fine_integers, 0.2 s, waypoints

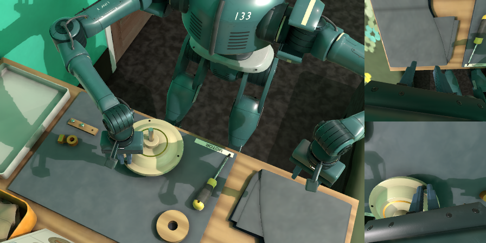R 496 -111 75, 0 1 -100, 42 -91 -1, 10. L 401 363 191, 0 0 -100, -26 -97 0, 40. Base. Camera 938 228 1104, -51 -20 -83, -42 91 4
49563,-11094,7483,-30612,-6707,-46,1019,40084,36280,19068,31122,-4064,-24,4030,0,0,0

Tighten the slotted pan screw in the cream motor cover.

49610,-11365,7483,-31396,763,28,794,40086,36282,19066,31122,-4064,-24,4030,-2,-3,0
